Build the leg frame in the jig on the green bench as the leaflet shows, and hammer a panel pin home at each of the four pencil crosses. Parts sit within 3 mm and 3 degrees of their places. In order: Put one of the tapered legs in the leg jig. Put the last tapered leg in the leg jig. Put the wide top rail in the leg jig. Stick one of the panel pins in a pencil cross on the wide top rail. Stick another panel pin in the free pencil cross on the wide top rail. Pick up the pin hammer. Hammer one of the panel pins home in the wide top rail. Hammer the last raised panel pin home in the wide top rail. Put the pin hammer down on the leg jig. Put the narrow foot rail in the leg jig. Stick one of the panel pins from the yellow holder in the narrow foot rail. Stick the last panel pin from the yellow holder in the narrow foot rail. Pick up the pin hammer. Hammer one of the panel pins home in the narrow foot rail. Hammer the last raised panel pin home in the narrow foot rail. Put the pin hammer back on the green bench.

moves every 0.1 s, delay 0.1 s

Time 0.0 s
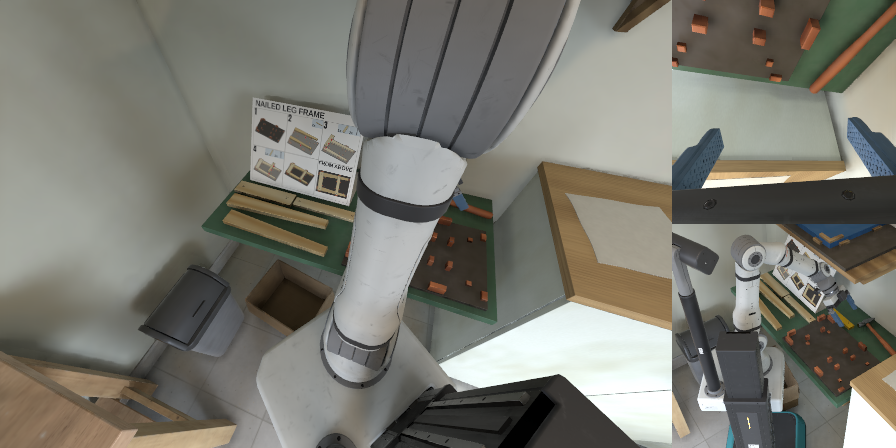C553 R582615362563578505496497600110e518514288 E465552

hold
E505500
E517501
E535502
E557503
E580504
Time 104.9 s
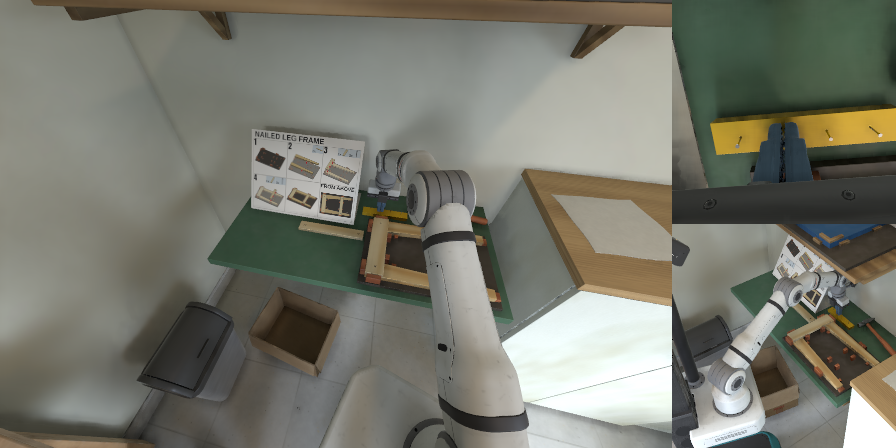C547 R546669421502600509598500478002e548573330 E529547

hold
hold
R500500499
hold
hold
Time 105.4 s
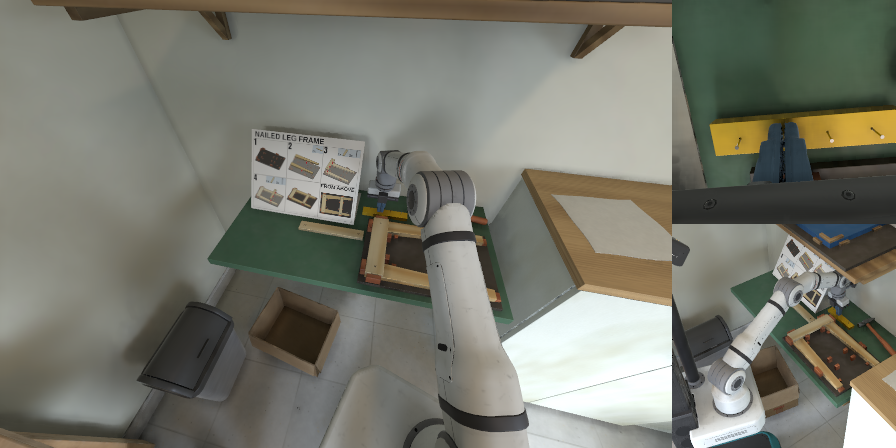C547 R546669421502600509598500478002e548573330 E529547

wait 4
R500499499
hold
hold
R500499499500500500515
R500500499500500500513
hold
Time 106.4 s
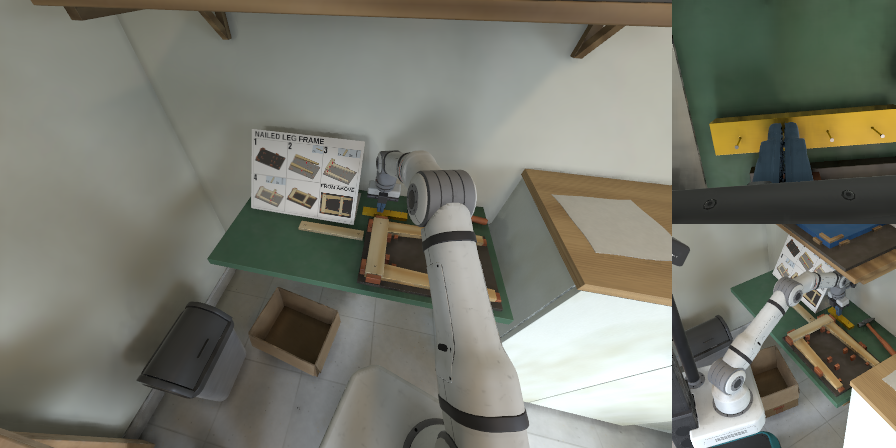C547 R546669421502600509598500478002e548572329 E529547

hold
hold
R500499500
R500497500
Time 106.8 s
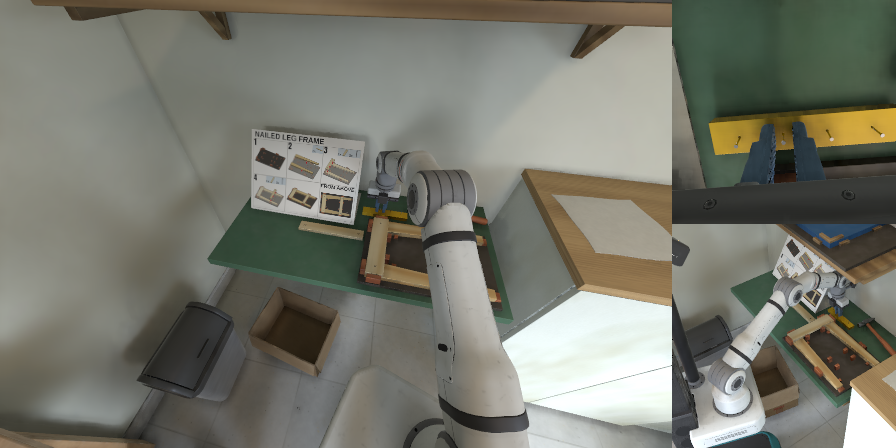C547 R546669421502600509598500478015e548572329 E529547

R500494500
R500488500
R500483499
R499482499
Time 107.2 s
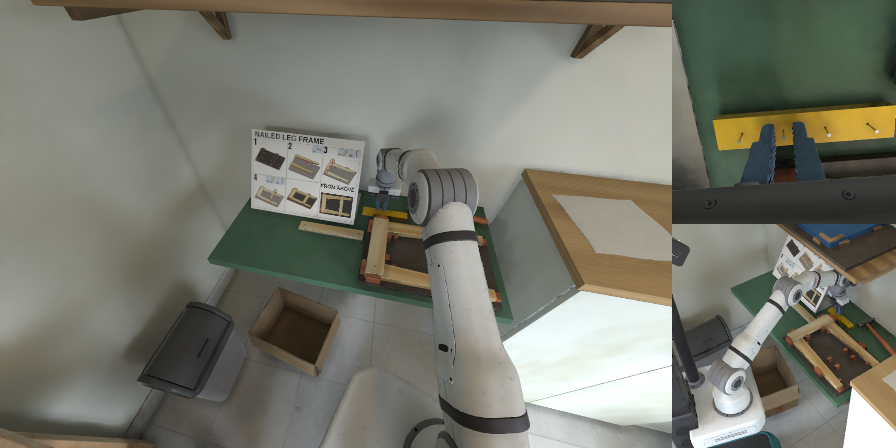C547 R546666421502600509598500478015e548571329 E529547

R499485500
R500491501
hold
hold
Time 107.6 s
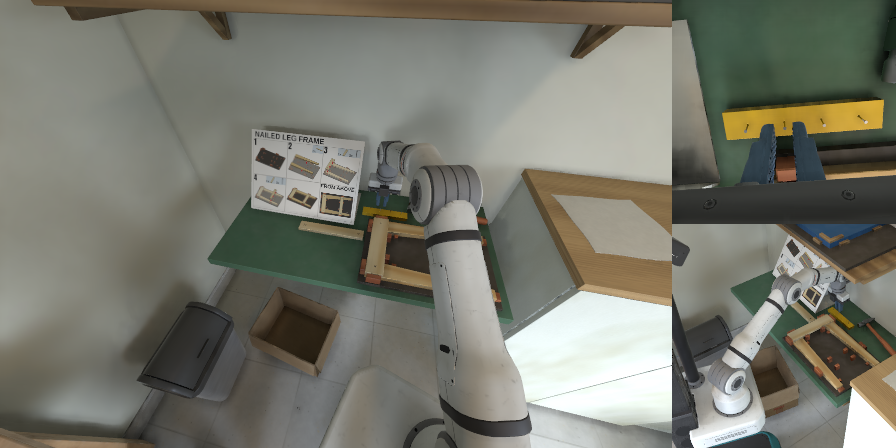C547 R546661421502600509598500478015e548569328 E529547

hold
hold
R500503500
R500507501
R500510501
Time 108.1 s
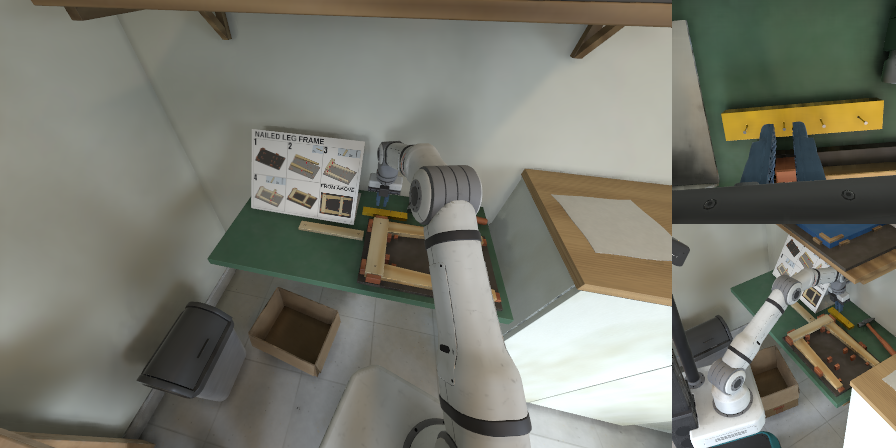C547 R546662421502600509598500478015e548570328 E529547

R500511500
R500509500
R500507500
R500504500
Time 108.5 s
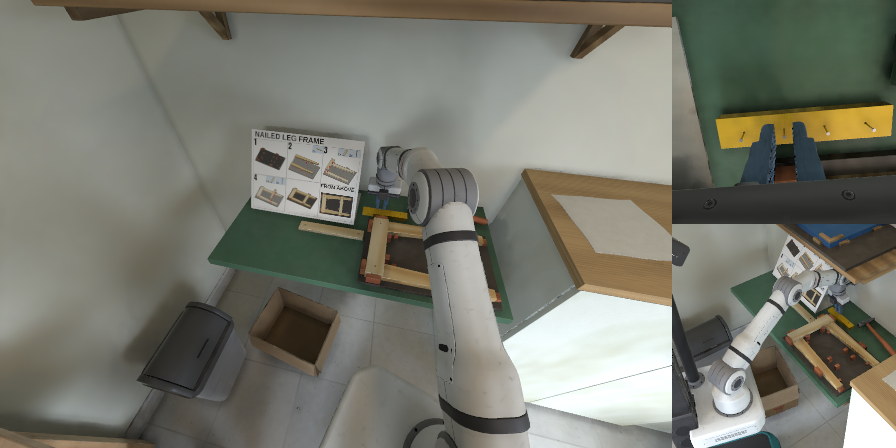C547 R546666421502600509598500478015e548571329 E529547

R500502499
hold
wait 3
R499500500500500500485
hold
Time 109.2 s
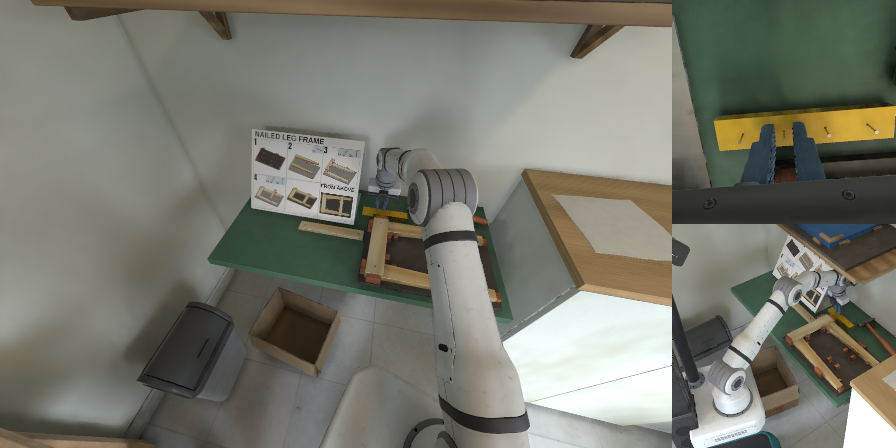C547 R546667421502600509598500478015e548572329 E529547

hold
hold
hold
hold
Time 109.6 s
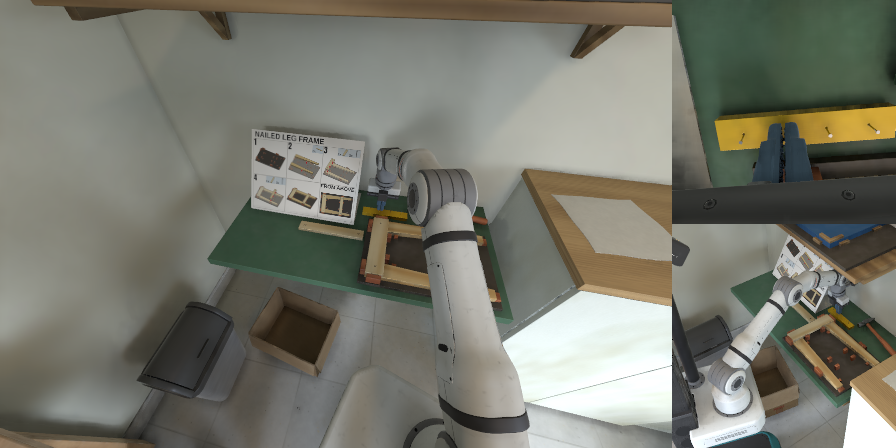C547 R546667421502600509598500478002e548572329 E529547

R500499500
R501497500
R501495500
R500492500
R500489500
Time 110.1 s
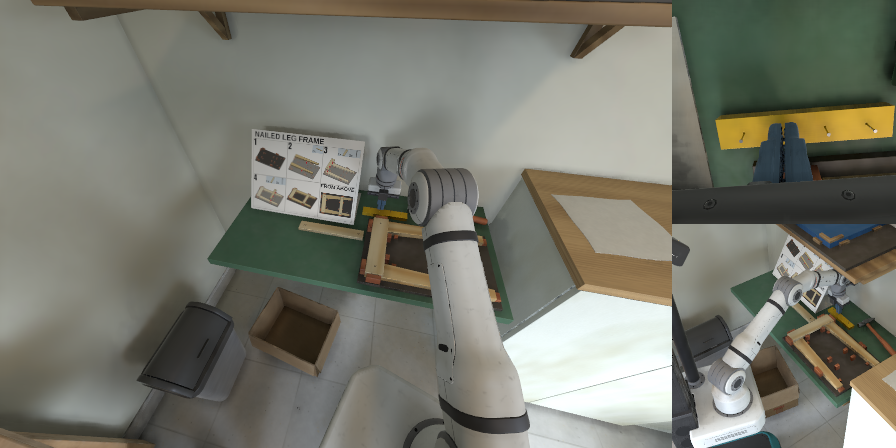C547 R546665421502600509598500478002e548571329 E529547

R500485499
R500480499
R500475497
R497474486
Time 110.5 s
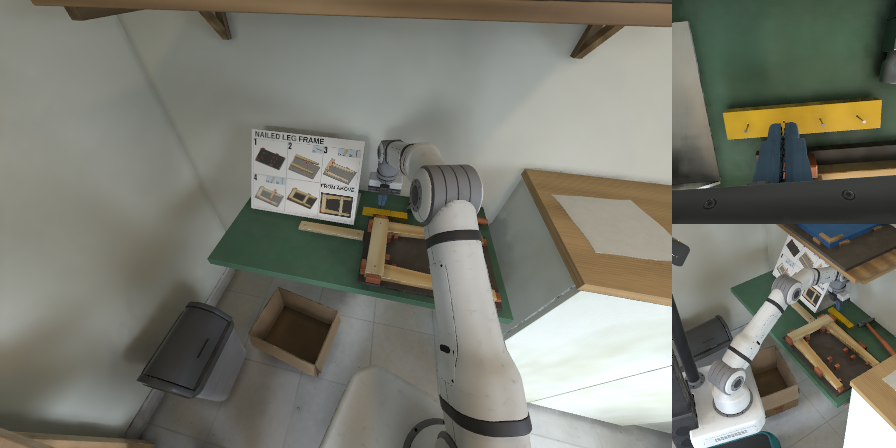C547 R546658421502600509598500478002e548567327 E529547

R494475472
R492482460500497500500
R491491454500493500500
R490497452499491500500
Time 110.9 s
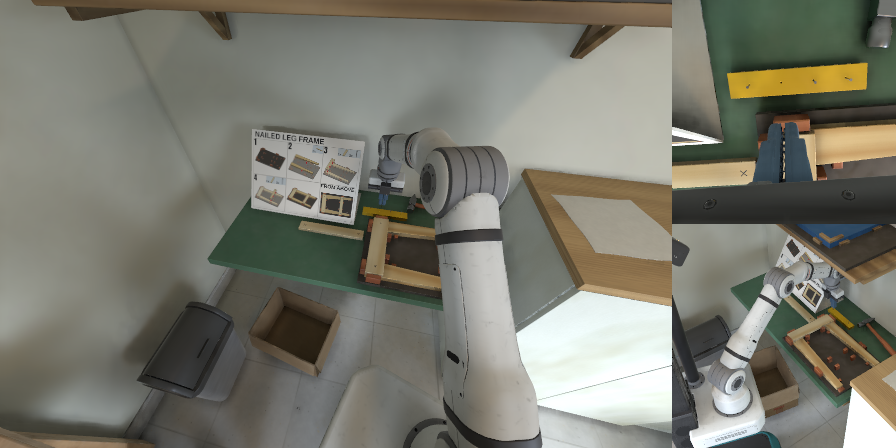C547 R543651409502599510598500481002e547555319 E529547

R490498451499490500500
R490498451500489500500
R490499451500489500500
R489499451500489500500
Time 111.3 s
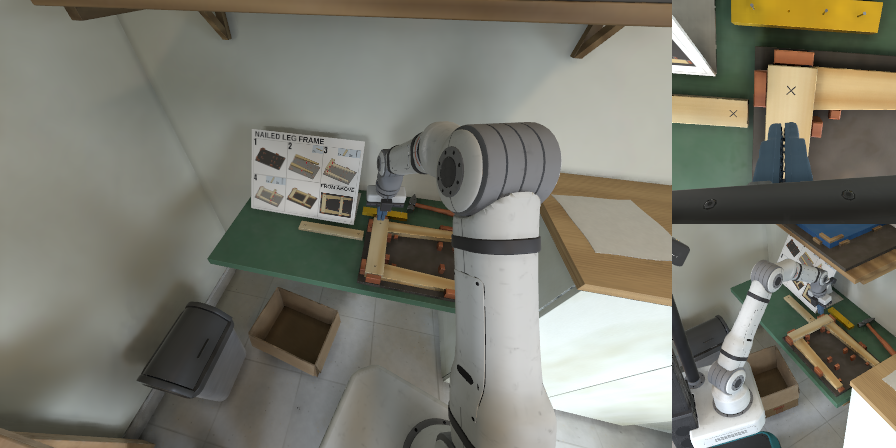C547 R539650389500599510600500496002e546541306 E529547

R489500451499489500500
R490500451499489500500
R490501452499490500500
R491504455500493500500
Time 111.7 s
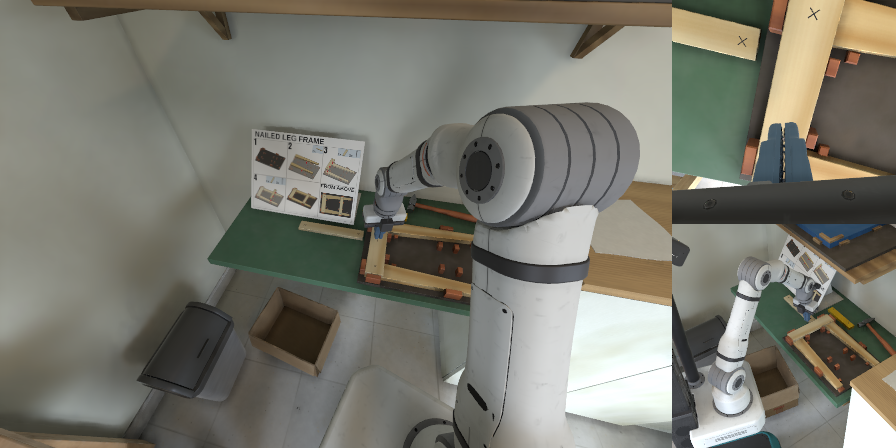C547 R535650369499599510599500511002e545531293 E529547

R492507461500496500500
R495512474
R498514488
R500511497
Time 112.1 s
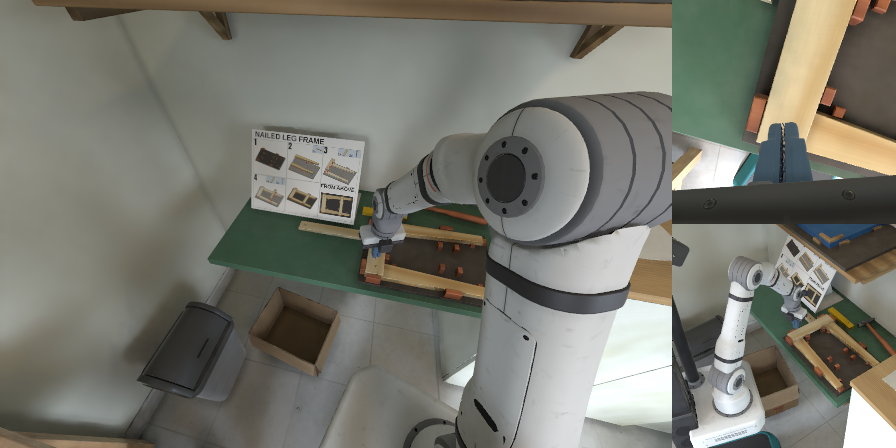C547 R532654356498599510599500516002e544527285 E529547

hold
hold
hold
hold
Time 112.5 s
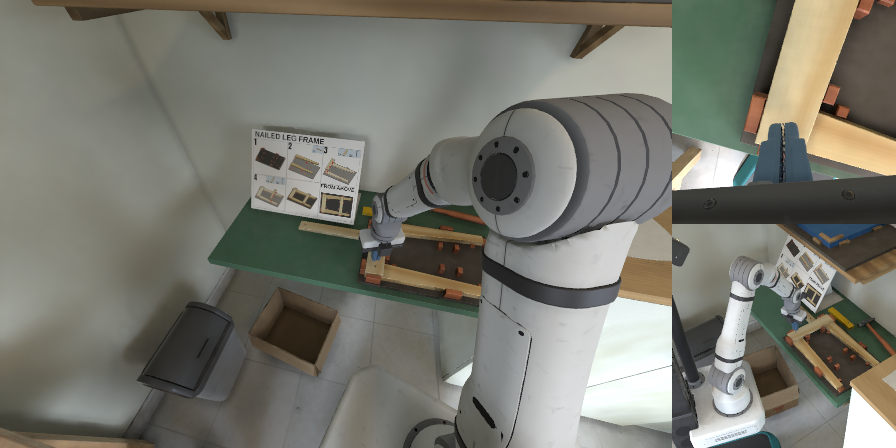C547 R532656355498599510599500516002e544527286 E529547

hold
R501504498498500500500
R501507497497500500500
R501508498497500500500
R501505499
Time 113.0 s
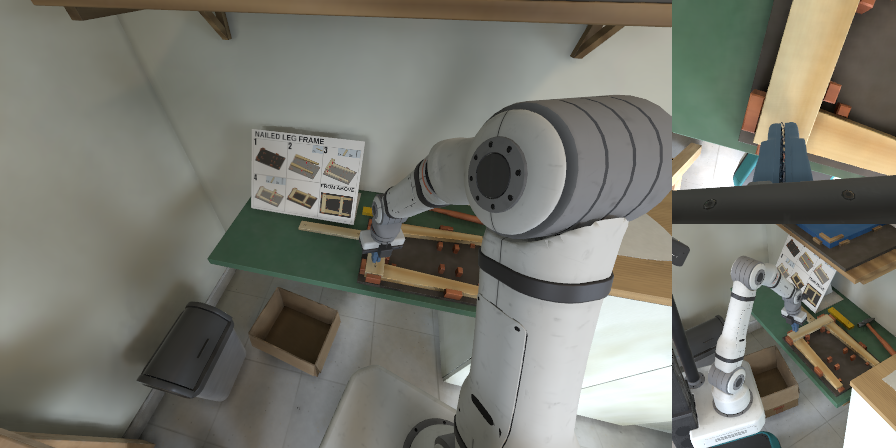C547 R532658354498600507599501516002e544528288 E529547

R500504499
R500503499
hold
hold
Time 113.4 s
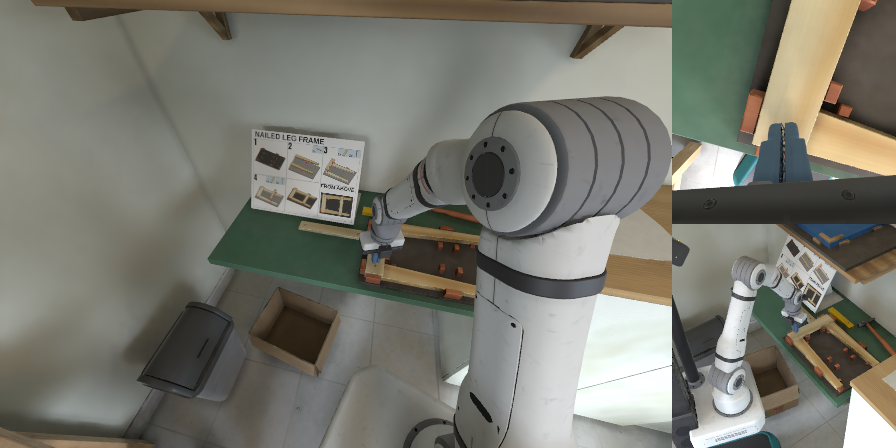C547 R533658354498600507599501516002e544529289 E529547

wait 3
R500503499
R499504499500500501500
R498505499499500506500
R497505498497500513500
R497506499496500517500
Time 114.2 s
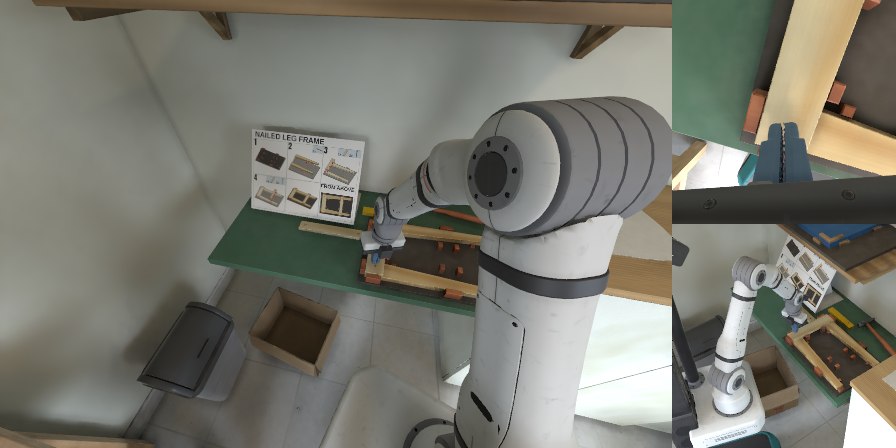C547 R532658354493600506599506516002e544529289 E529547

R496506499497500517500
R496506499497500514500
R497506499498500511500
R497506499499500507500
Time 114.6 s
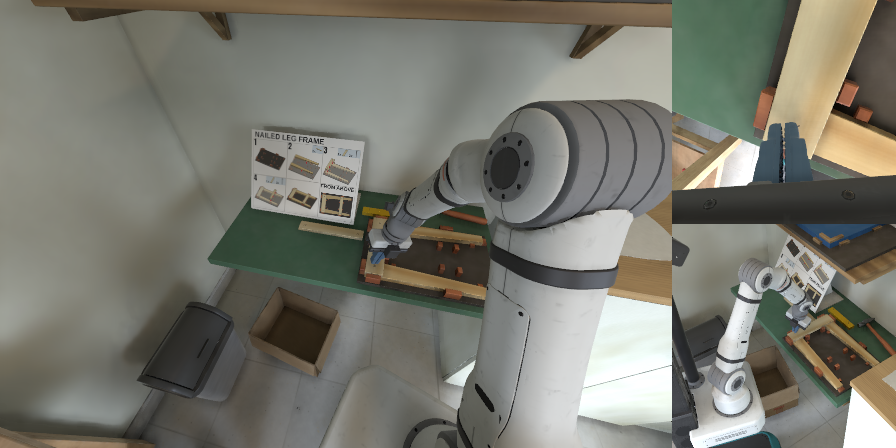C547 R531658354471596502595528515002e550530292 E529547

hold
hold
hold
hold
R497507499498500506500
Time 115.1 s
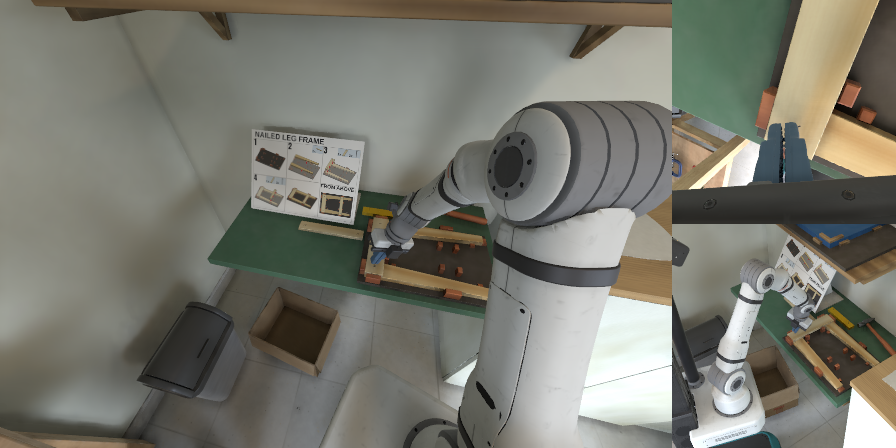C547 R531658354469595503594530515002e550530292 E529547

R496507499498500511500
R497507499497500513500
R497507499497499512500
R497508499497499512500
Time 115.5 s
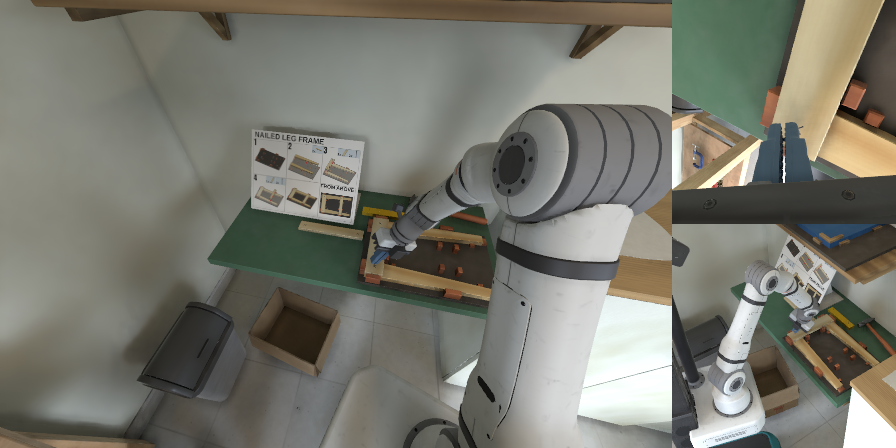C547 R530658354455589500588545515002e554532295 E529547

R497508499498500513500
R497508499498500513500
R497508499498500511500
R497508499498500507500
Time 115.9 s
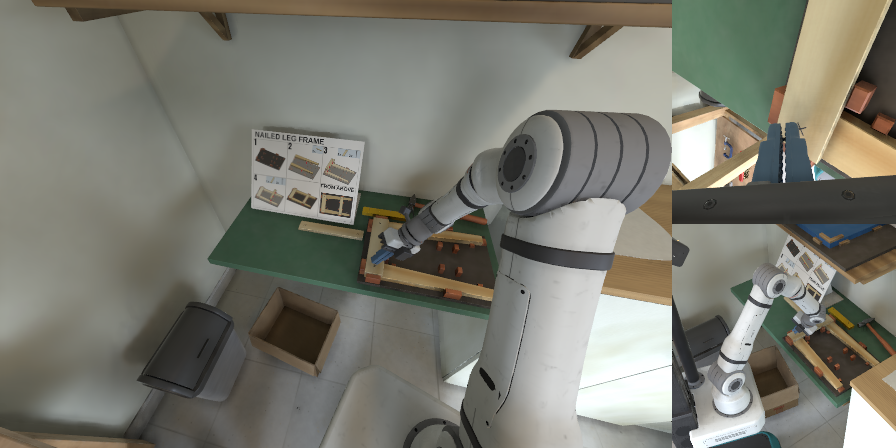C547 R530658354440580498579560514003e559536299 E529547

hold
hold
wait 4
R496509499
R496510499
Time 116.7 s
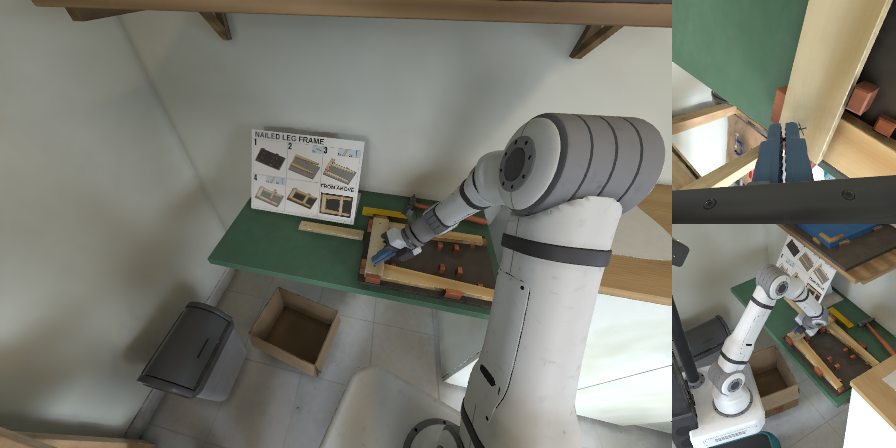C547 R530658354438578498577562513003e560536300 E529547

R496511499
hold
R497511499
R497511499
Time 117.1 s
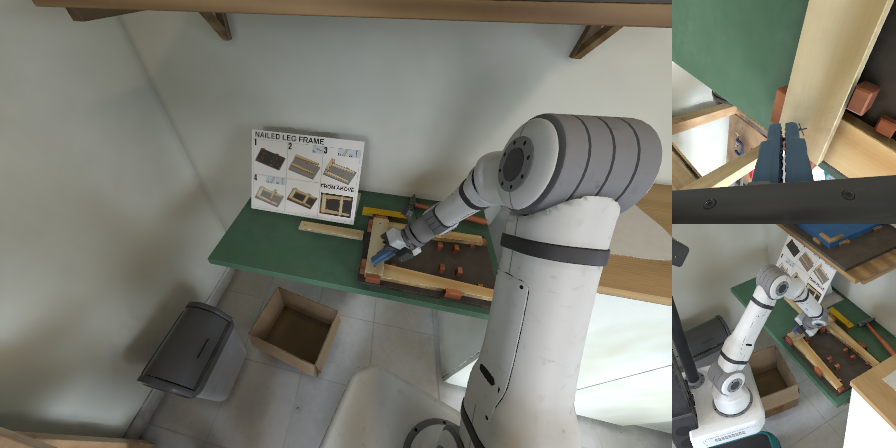C547 R530658354437578498577563513002e560537301 E529547

hold
hold
hold
R497511499
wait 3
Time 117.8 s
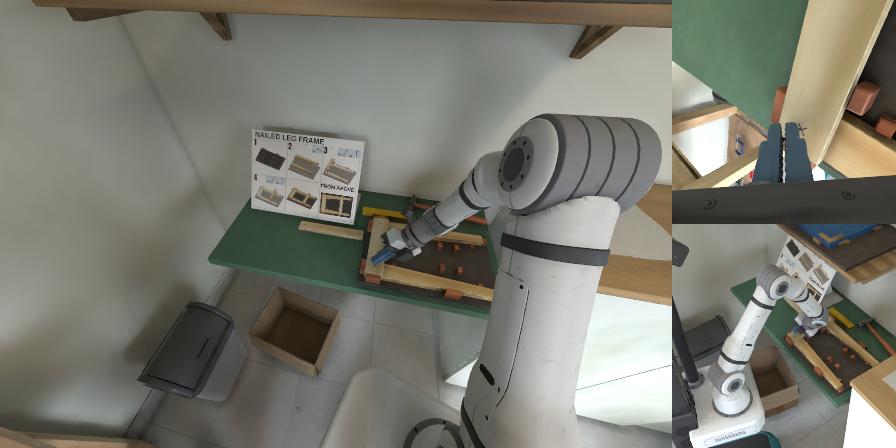C547 R530658354437578498577563513002e560537301 E529547

R497510499
hold
R497509500
hold
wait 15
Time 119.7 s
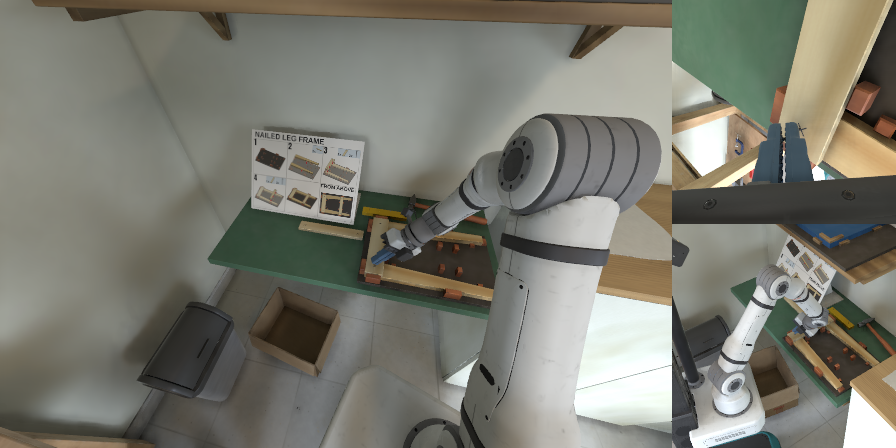C547 R530658354437578497577562513003e560537301 E529547

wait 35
R497508499
hold
hold
hold
hold
R498507500500500493500
R498506500501500486500
R498507500503500481500
